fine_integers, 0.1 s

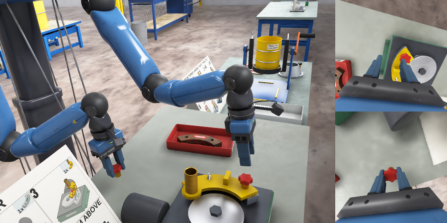R 341 -5 92, 9 7 -99, 2 -100 -7, 32. L 671 209 162, 16 2 -99, 33 -94 3, 50. Base. Camera 981 -409 657, -62 64 -46, 74 67 -7
34139,-500,9163,-30664,-242,-1448,3181,67095,20943,16198,30791,5345,2619,4975,0,0,0

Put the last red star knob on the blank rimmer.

37103,1137,13475,-29640,-235,-3198,2173,64533,25733,17236,30350,6959,3882,4975,5,-4,-2
